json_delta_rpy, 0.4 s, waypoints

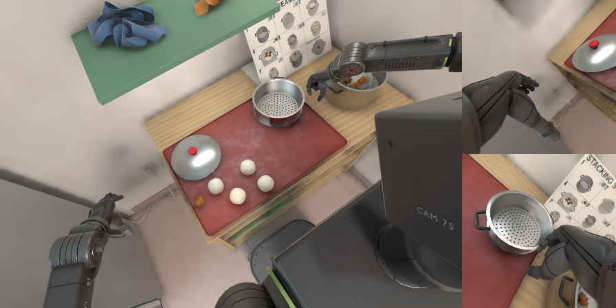R 479 -345 139, -16 8 -98, 99 3 -15, 18, tips 13 18 105, 13 60 105, 6 37 62, -9 34 56, -18 33 50. L 448 405 208, 9 -1 -100, -99 14 -9, 81, tips 13 10 103, 18 -89 104, 3 -90 105, -11 -90 102, -24 -88 86. Base. Camera 133 146 793, 44 -15 -89, -53 -84 -13

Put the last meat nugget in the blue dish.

{"right": {"position": {"x": -15.5, "y": 163.7, "z": -17.6}, "rotation": {"roll": -4.7, "pitch": 0.0, "yaw": 13.7}, "thumb": {"thumb_x": -0.7, "thumb_y": -0.2, "thumb_z": 0.0}, "index": {"index_x": 0.0, "index_y": -0.1, "index_z": 0.0}, "middle": {"middle_x": 0.0, "middle_y": 0.1, "middle_z": 0.2}, "ring": {"ring_x": -0.1, "ring_y": 0.7, "ring_z": -0.7}, "little": {"little_x": 0.2, "little_y": 0.0, "little_z": 0.1}}, "left": {"position": {"x": 0.2, "y": 0.4, "z": -0.6}, "rotation": {"roll": -0.1, "pitch": -0.1, "yaw": 0.0}}, "base": {"forward": 0.0, "left": -0.1, "turn_left": 0.0}}
